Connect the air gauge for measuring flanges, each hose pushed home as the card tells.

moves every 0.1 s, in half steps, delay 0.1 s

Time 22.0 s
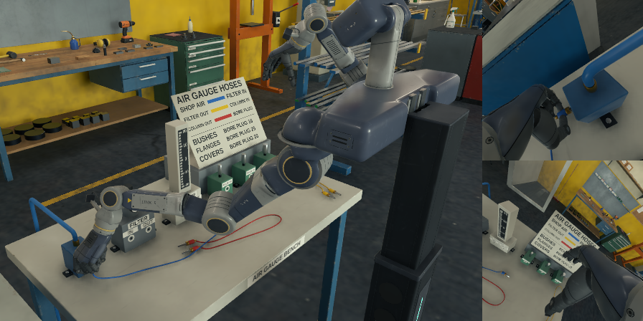C525 R532588597500600500426500567096t515488623i521606624m504606625r487607622l472604602e601587613 L394703492503599515565486575000t518464605i518443607m506455563r490457556l478459551e489650487

L483498517
L479498519501502501500
L478498520
L485498516
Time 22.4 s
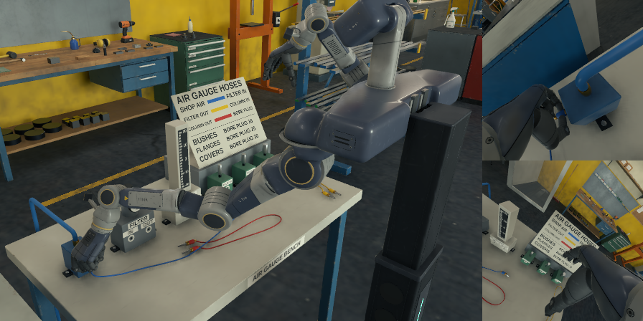C525 R532588597500600500426500567096t515488623i521606624m504606625r487607622l472604602e601587613 L392702494503599516565486575000t516464605i518443607m506455563r490457556l478459551e486647487

hold
Lt504483491i504516490
hold
L497498506
L503498500
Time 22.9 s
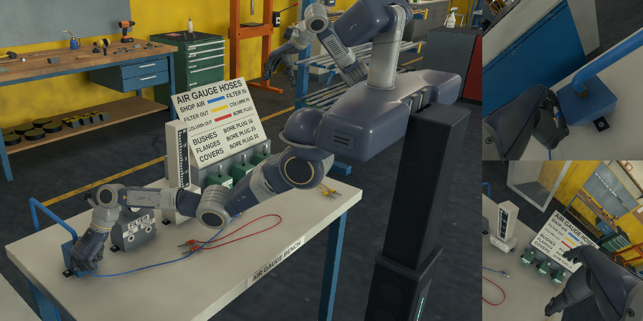C525 R532588597500600500426500567096t515488623i521606624m504606625r487607622l472604602e601587613 L392702494503599516565486575000t515464605i518442607m506455563r490457556l478459551e485645488

L504498499
L506500497
hold
hold
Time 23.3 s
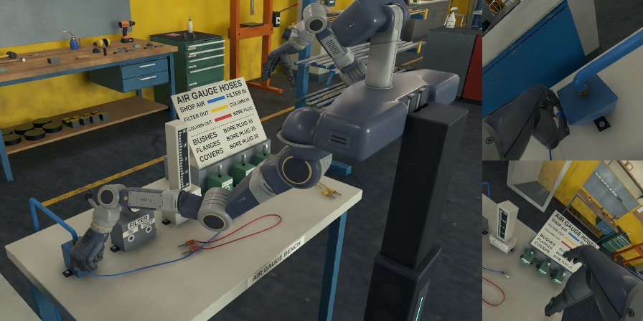C525 R532588597500600500426500567096t515488623i521606624m504606625r487607622l472604602e601587613 L392702494502599516566487574000t517464605i518443607m506455563r490457556l478459551e486647488

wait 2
L503500500t502487493i503513492
Lt501496498i501505498
L504498499t500501500i500499500
L507496496t500502500i500498500
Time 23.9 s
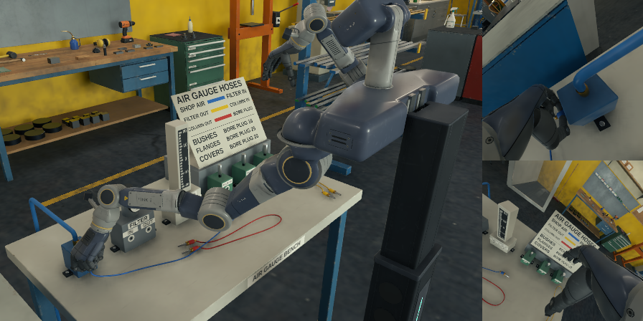C525 R532588597500600500426500567096t515488623i521606624m504606625r487607622l472604602e601587613 L392702494502599516566486574001t517465605i518442608m506455563r490457556l478459551e486647488

L510484490t500503500i500497500
L513468482t500504500i500497500
L521450470t500506501i499494500m500501505r500502504l500501504
L534440463t500502501i499497500m500502507r500501504l500501503
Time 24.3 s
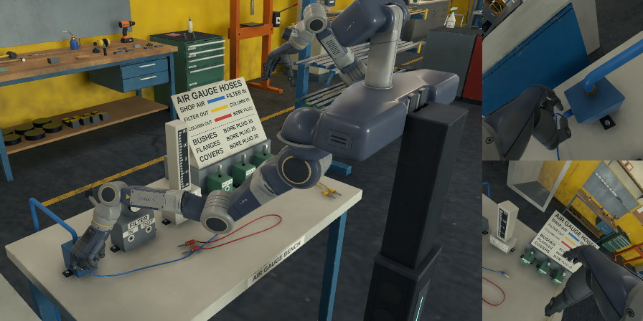C525 R532588597500600500426500567096t515488623i521606624m504606625r487607622l472604602e601587613 L394698491503599516566486574007t517469606i518438608m506455563r490457556l478459551e488649488

L551446480m500501507r500502507l501502506
L564458504500504500500m500500506l500500503e544528512
L579472533500516500500r500500503l500500503
L592480554499530501500r500500502l500500502
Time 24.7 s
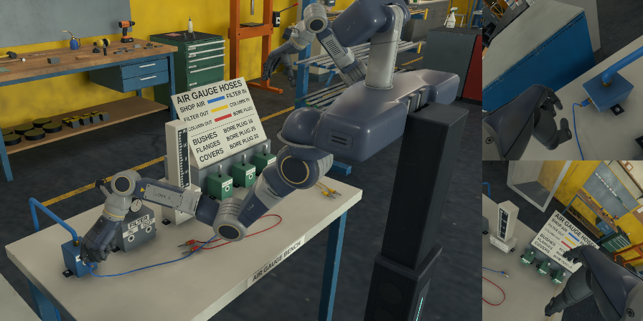C525 R532588597500600500426500567096t515488623i521606624m504606625r487607622l472604602e601587613 L408687491503599516569487571009t517470606i518435608m506457573r490459563l478460557e500658488

L597488567500540503500m500500502r500500502
L597494573500546503500
L597498576500548503500r500500501l501500501
L594500578500548503500
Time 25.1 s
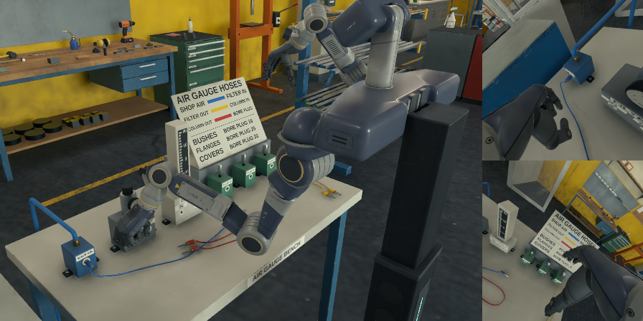C525 R532588597500600500426500567096t515488623i521606624m504606625r487607622l472604602e601587613 L429685506504599514589490545009t517470606i518435608m506457574r490459565l478460559e516667484

L593502580501548504500
L591504581501548504500
L591506581500548503500
L590506580500548503500
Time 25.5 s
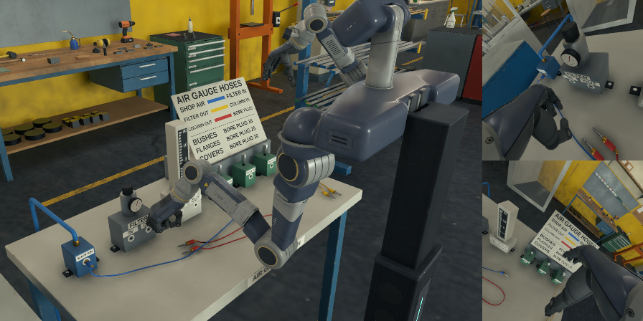C525 R532588597500600500426500567096t515488623i521606624m504606625r487607622l472604602e601587613 L447686521505599512599493515009t517470606i518435608m506457574r490459566l479460559e525670478

L588508581501548504500
L587510583501548504500
L587512583500548503500
L587514583500548503500
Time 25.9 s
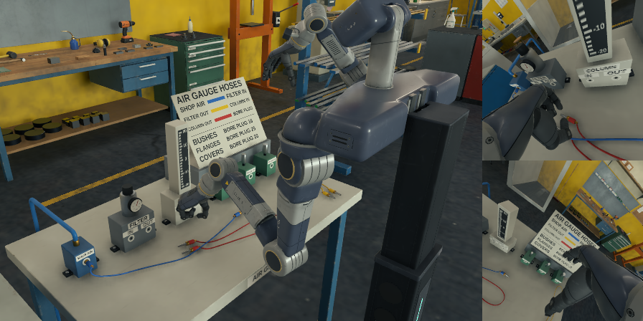C525 R532588597500600500426500567096t515488623i521606624m504606625r487607622l472604602e601587613 L466688539506599510598496479009t517470606i518435608m506457574r490459566l479460559e531672473

L586516581501548504500
L584518580501546504500
L581522577501542504500
L574524573501534504500
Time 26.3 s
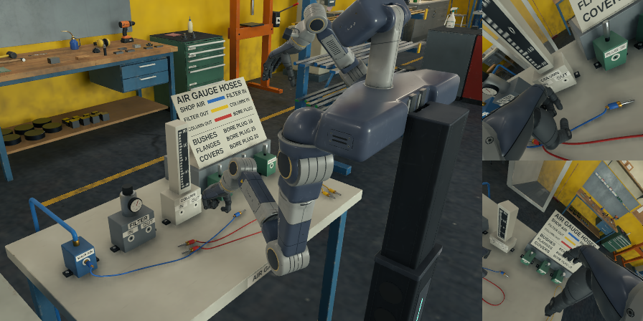C525 R532588597500600500426500567096t515488623i521606624m504606625r487607622l472604602e601587613 L485692557506600507584499446009t517470606i518435608m506457574r490459566l479460559e532672472

L561528563501522501500
L549530553500510500500
L533532538
L517530522
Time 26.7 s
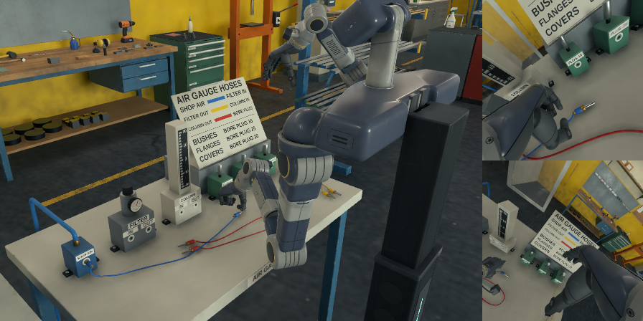C525 R532588597500600500426500567096t515488623i521606624m504606625r487607622l472604602e601587613 L497698571506600506576500435009t517470606i518435608m506457574r490459566l479460559e532671477

L507518507
L501504499
L500498497
hold
hold
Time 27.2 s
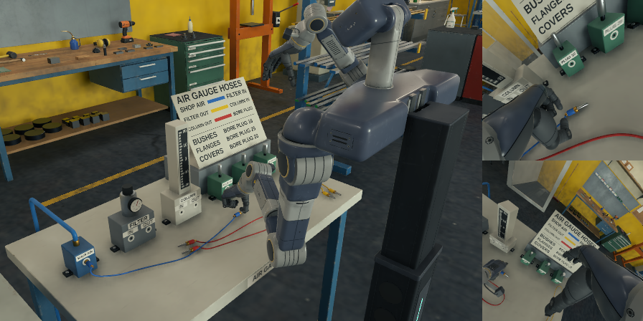C525 R532588597500600500426500567096t515488623i521606624m504606625r487607622l472604602e601587613 L499702573506600506576500435009t517470606i518435608m506457574r490459566l479460559e532671478

hold
hold
L497498497
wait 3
L500514506500504500500
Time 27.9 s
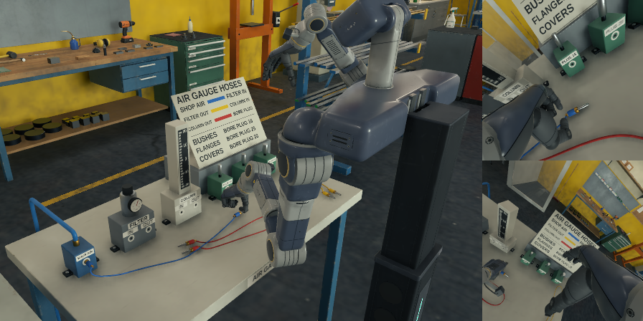C525 R532588597500600500426500567096t515488623i521606624m504606625r487607622l472604602e601587613 L498702573506600506576500435009t517470606i518435608m506457574r490459566l479460559e532671478

L497528514500506500500
L497536514500506500500
L499538510501508501500
L499530504503506500500
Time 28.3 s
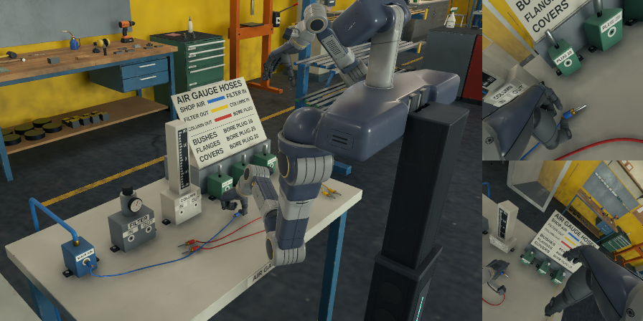C525 R532588597500600500426500567096t515488623i521606624m504606625r487607622l472604602e601587613 L498707576506600506574500432009t517470606i518435608m506457574r490459566l479460559e531671479

L500520500501504499500
L501510499
hold
L500500497t500501500
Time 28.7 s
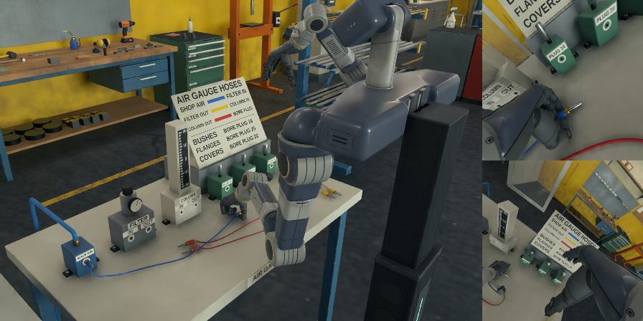C525 R532588597500600500426500567096t515488623i521606624m504606625r487607622l472604602e601587613 L498712577506600506571500430009t517470606i518436608m506457574r490459566l479460559e531671478

Lt500496500i500504500
Lt500495500i500505500
hold
Li500505500
Lt501500499i501503499
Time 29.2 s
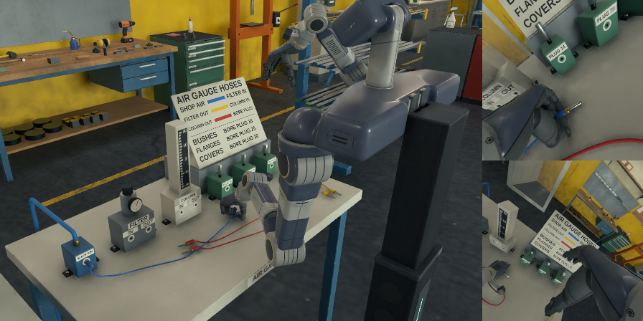C525 R532588597500600500426500567096t515488623i521606624m504606625r487607622l472604602e601587613 L498712577506600506571500430003t517466606i518439608m506457574r490459566l479460559e531671478

Lt501493495i502509495m500500498r500500498l500500498
Lt502486491i503514491m500500497r500500497
L500496497t502484490i503515490m500500497l500500497
L493480490t502484492i503516491m500500497r500500497
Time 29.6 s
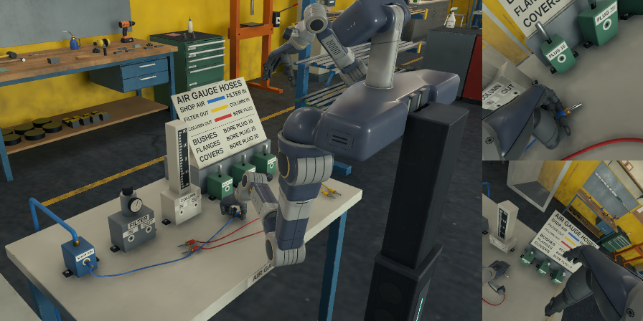C525 R532588597500600500426500567096t515488623i521606624m504606625r487607622l472604602e601587613 L498712577507600506571500430001t518465605i519442607m506457573r490459564l479460558e531671478

L483462480501496499500t502484492m500500497r500500497l501499498
L466456461500482489500m500500497l501499498
L446458441498466479500m500500497r500500497l500499498
L436466428501454470500
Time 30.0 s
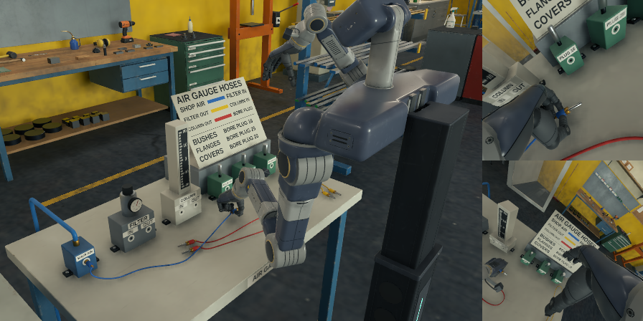C525 R532588597500600500426500567096t515488623i521606624m504606625r487607622l472604602e601587613 L494706573509599507575497434000t518464605i518442607m506457569r490459561l479460555e531671477

L430474423501446465500m500500497r500499497l500500498
L427482420500442463500
L427488420500442463500i503517489m500500497l500499498
L427492420498442465500
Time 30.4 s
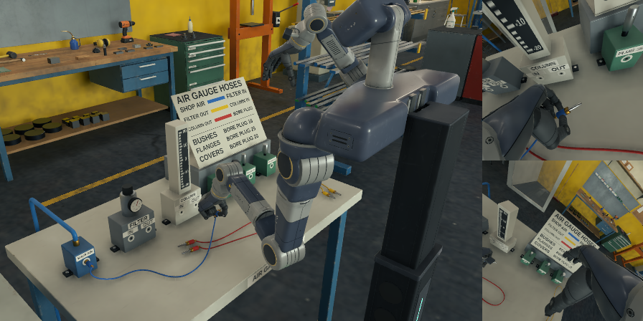C525 R532588597500600500426500567096t515488623i521606624m504606625r487607622l472604602e601587613 L480700557530594515591476467000t518464605i518442607m507457565r490459558l479459553e529671477

L427494420498442465500i503517489m500499498r499499499
L427496420500442463500
L426498419500442463500
L426500419500444463500
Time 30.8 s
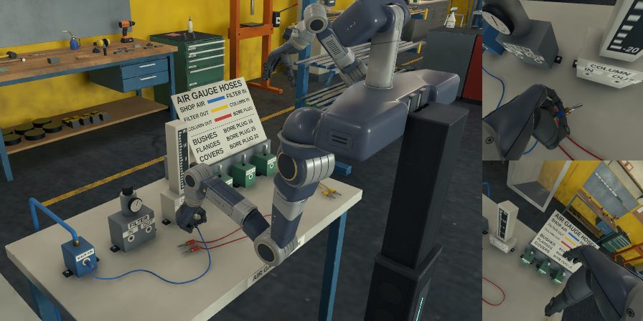C525 R532588597500600500426500567096t515488623i521606624m504606625r487607622l472604602e601587613 L464698540544584532587451508000t517464605i520443607m507456563r490458556l478458551e524669481

L426502421498444465500
L426504424498444465500
L427506428500446466500
L430508437498460476500
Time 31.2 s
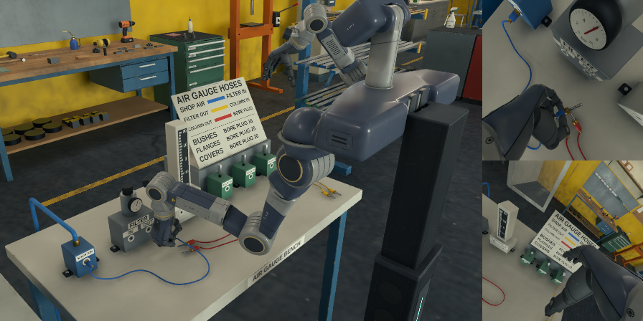C525 R532588597500600500426500567096t515488623i521606624m504606625r487607622l472604602e601587613 L448698524548570552559430540000t517464605i520443607m507456563r490458556l478458551e512664487

L436510451498476487500
L447512471500488494500
L462512488
L482506496
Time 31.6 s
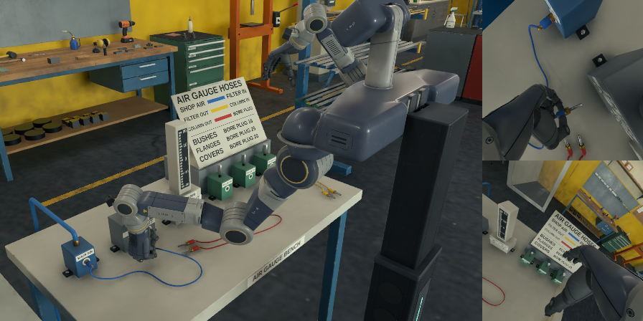C525 R532588597500600500426500567096t515488623i521606624m504606625r487607622l472604602e601587613 L433701514545564563539423551000t517464605i520443607m507456563r490458556l478458551e499657488

L496500499
hold
hold
hold
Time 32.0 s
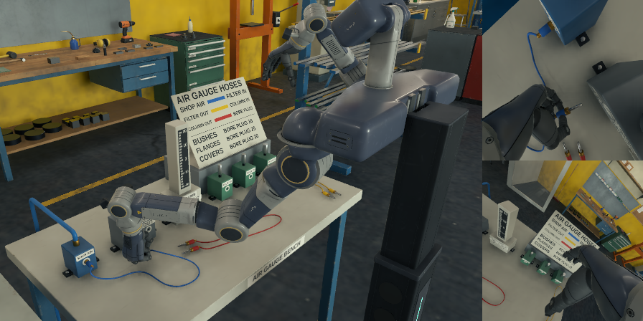C525 R532588597500600500426500567096t515488623i521606624m504606625r487607622l472604602e601587613 L431701514544564562539423551000t517464605i520443607m507456563r490458556l478458551e497656487

hold
L503500500
hold
hold
Lt504484492m500499500r500499499
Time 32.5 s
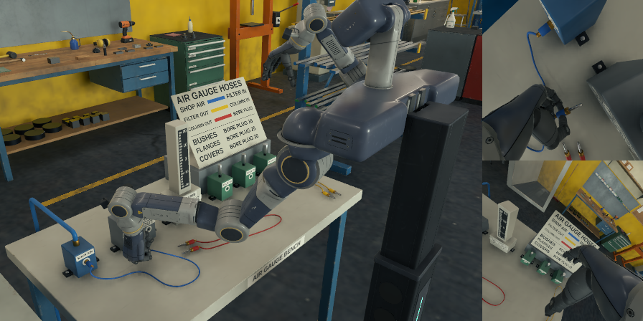C525 R532588597500600500426500567096t515488623i521606624m504606625r487607622l472604602e601587613 L431702514544564562539423551000t517464605i520443607m507456563r490458556l478458551e497656487

hold
hold
hold
L492498509499500499500
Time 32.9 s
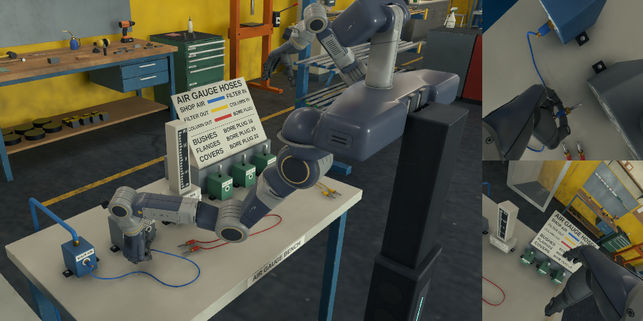C525 R532588597500600500426500567096t515488623i521606624m504606625r487607622l472604602e601587613 L431702514544564562539423551001t518464605i520443607m507455563r490457556l478458551e497656487

L482498519499498499500
L480498520
L483498517
L486498514
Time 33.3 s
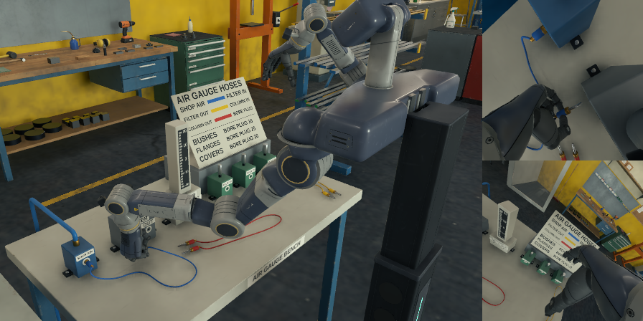C525 R532588597500600500426500567096t515488623i521606624m504606625r487607622l472604602e601587613 L428702517544564562538423552001t518464605i520443607m507455563r490457556l478458551e493653489

L490498510
L492498506
L493498504
L497498503
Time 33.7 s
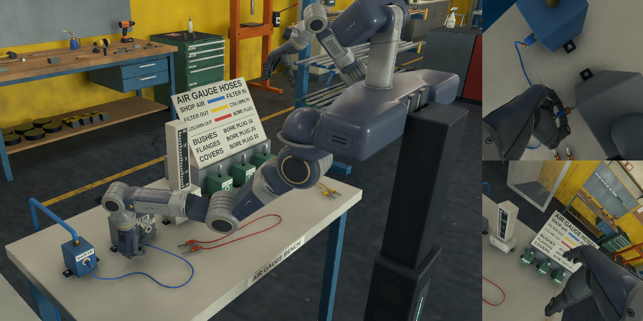C525 R532588597500600500426500567096t515488623i521606624m504606625r487607622l472604602e601587613 L425702520544564562538424552001t518464605i520443607m507455563r490457556l478458551e491650489

hold
hold
L494498506
L487498513
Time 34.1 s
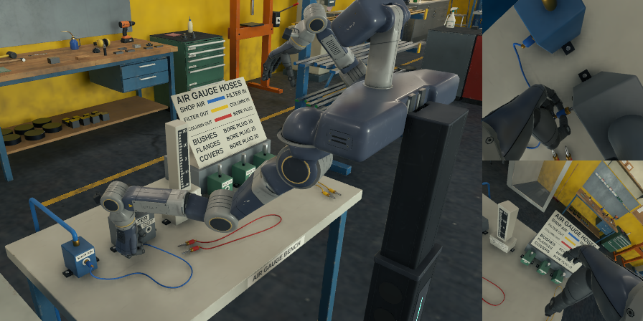C525 R532588597500600500426500567096t515488623i521606624m504606625r487607622l472604602e601587613 L424702521544565562538424552001t518464605i520443607m507455563r490457556l478458551e490650490

L483498514
L482496516
L485498516
L482498519
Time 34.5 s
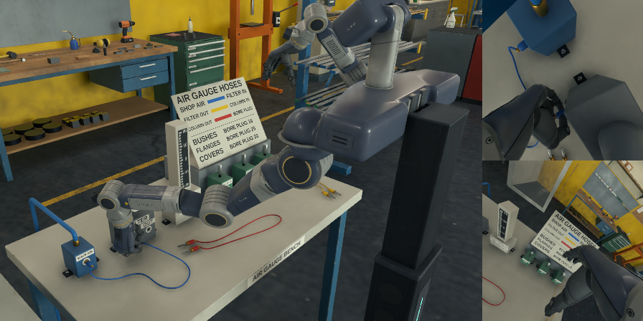C525 R532588597500600500426500567096t515488623i521606624m504606625r487607622l472604602e601587613 L421702523545564562538423552000t517464605i519443607m507455563r490457556l478458551e486646490

L479498519
L480498517
L485498513
Lt504484491i503516490
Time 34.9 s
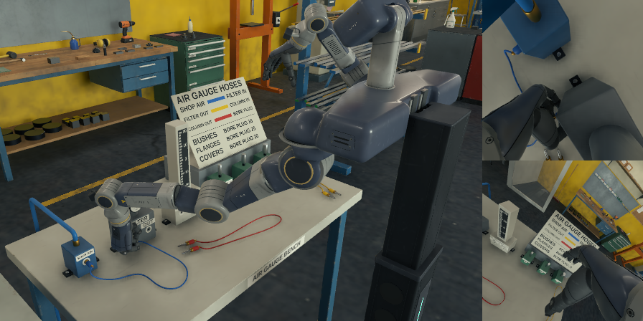C525 R532588597500600500426500567096t515488623i521606624m504606625r487607622l472604602e601587613 L419702525545564562537423552000t516464605i519443607m507455563r490457556l478458551e483642490

hold
L492498509
L497498503
L503498500
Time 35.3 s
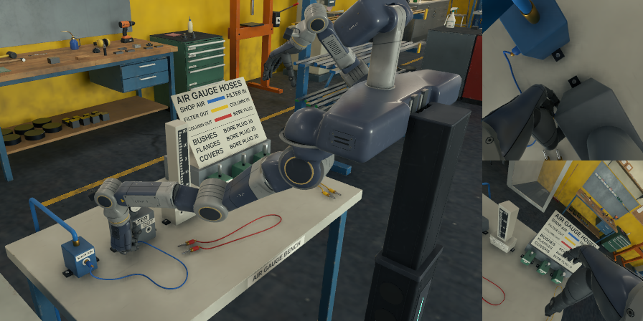C525 R532588597500600500426500567096t515488623i521606624m504606625r487607622l472604602e601587613 L419702525544565562538424552001t514464605i518443607m507455563r490457556l478458551e483642490

L506498497
L506498497
L506498497
hold
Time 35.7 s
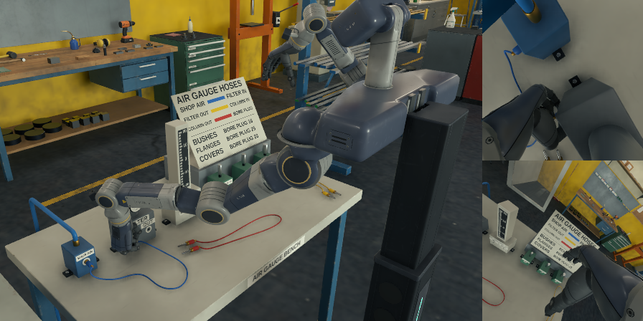C525 R532588597500600500426500567096t515488623i521606624m504606625r487607622l472604602e601587613 L419702525544565562538424552001t516464605i519443607m507455563r490457556l478458551e485644490

hold
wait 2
Ri499500500m500493500r500499500
Ri497500500m500467494r500480501l501492504
Ri495500500m501445473r501448487l503463506
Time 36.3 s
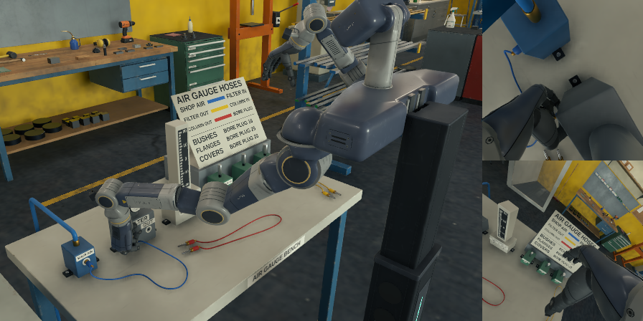C525 R532588597500600500426500567096t515488623i521606624m504605625r487606622l472604602e601587613 L419702525544564562538424552001t516465605i519443607m507455563r490457556l478458551e485644490

Ri495500500m502450457r502438457l507439486
Rm502473461r502459447l506447460
Rl504474456
Rm501497492r501499488l500497474 Lt502484491
